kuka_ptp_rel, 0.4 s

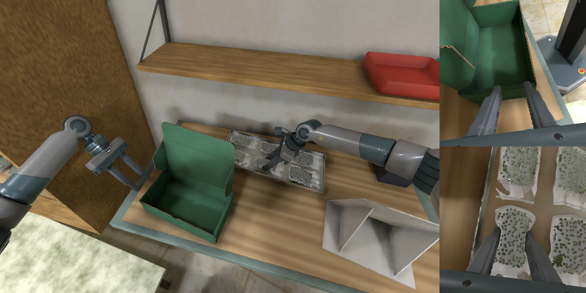R joints 66 42 -87 82 -93 52 -33, 687 -213 853, 16 39 -91, 93 -38 0, 44. L joints 34 46 -29 94 96 -101 -82, 522 280 952, -25 -59 -76, -92 40 -1, 40. Torso joints 812. Base. Head 0 46. Camera 137 0 1538, 69 0 -72, 0 -100 0

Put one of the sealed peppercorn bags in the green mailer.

R: GRIP(38.2)
